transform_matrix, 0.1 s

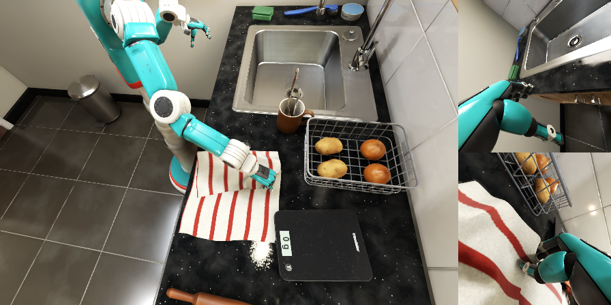R 114 -585 19, -4 -12 -99, 65 -76 7, 0, tips 10 21 82, 15 30 82, 2 31 83, -8 28 81, -18 47 72. L 253 -25 129, 0 0 -100, -100 0 0, 63, tips 10 8 81, 14 -69 82, 3 -70 83, -8 -70 80, -19 -69 68. Camera -58 -731 625, 21 43 -88, 81 -58 -9
right matrix: 0.761 0.648 -0.036 0.114 0.640 -0.759 -0.120 -0.585 -0.105 0.069 -0.992 0.019; gripper: 0.000; thumb: 0.010 0.021 0.082; index: 0.015 0.030 0.082; middle: 0.002 0.031 0.083; ring: -0.008 0.028 0.081; little: -0.018 0.047 0.072
left matrix: 0.000 -1.000 -0.002 0.253 -1.000 0.000 0.002 -0.025 -0.002 0.002 -1.000 0.129; gripper: 0.063; thumb: 0.010 0.008 0.081; index: 0.014 -0.069 0.082; middle: 0.003 -0.070 0.083; ring: -0.008 -0.070 0.080; little: -0.019 -0.069 0.068

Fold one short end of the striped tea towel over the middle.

right matrix: 0.761 0.647 -0.036 0.114 0.639 -0.759 -0.123 -0.585 -0.107 0.071 -0.992 0.020; thumb: 0.011 0.021 0.081; index: 0.015 0.037 0.083; middle: 0.002 0.038 0.084; ring: -0.010 0.038 0.083; little: -0.018 0.051 0.073
left matrix: 0.000 -1.000 -0.001 0.253 -1.000 0.000 0.001 -0.025 -0.001 0.001 -1.000 0.129
